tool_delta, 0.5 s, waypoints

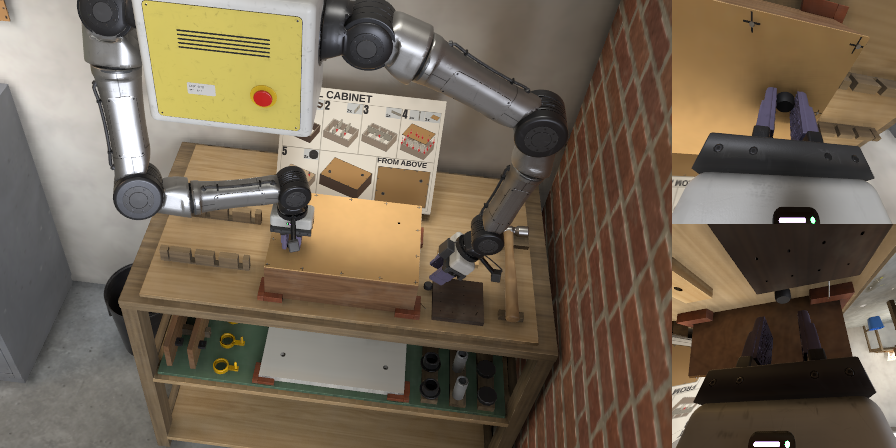R 320 1333 1115, -50 87 6, -12 0 -99, 34. L -36 1277 1146, 0 100 -1, -99 0 12, 20. Base. Camera 1416, 4 73 69, 100 -5 0

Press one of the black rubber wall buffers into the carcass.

R500500500500499500500 L500501509501499500480 B500501500
